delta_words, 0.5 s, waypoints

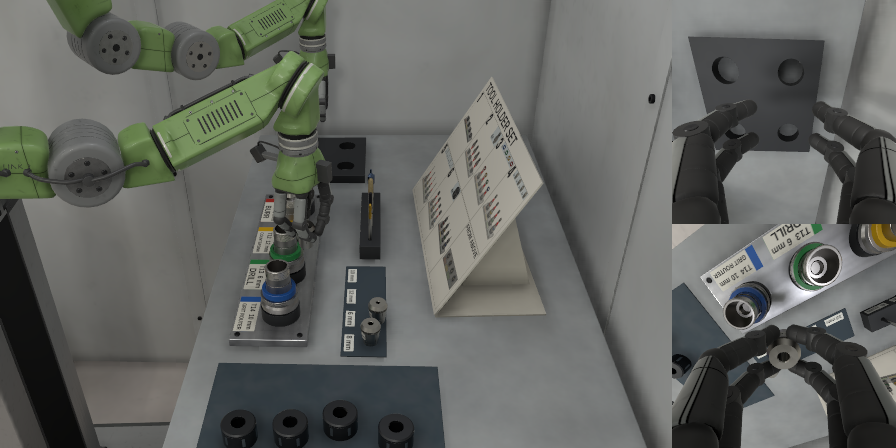R -67 645 956, 2 100 1, 49 -2 87, 5, tips 18 -11 146, 18 10 145, -18 10 145, -18 -10 145. L -66 693 1526, 0 100 0, 5 0 100, 52, tips 18 34 147, 18 -34 147, -18 -34 146, -18 35 147. Base. Camera 812, -1 55 83, 100 3 0

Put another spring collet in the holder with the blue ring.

R left 47 down 9 near 34 tipleft 1 close 5t500503499i500495498m500495498r500504498 L right 0 tipaway 0 close 1i500499499m500499500r500500500 B500500500
